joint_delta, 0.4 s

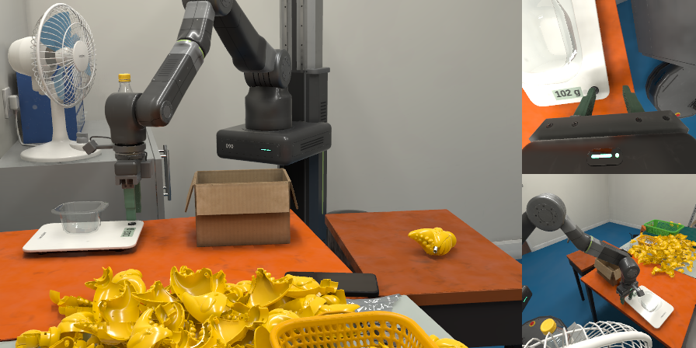R joints -10 69 56 0 55 67, 715 50 40, 0 0 -100, -84 -54 0, 50. Torso joints 430. Camera 1663 986 425, -82 -52 -23, -53 85 -2

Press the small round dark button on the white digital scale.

R501514496500490499500
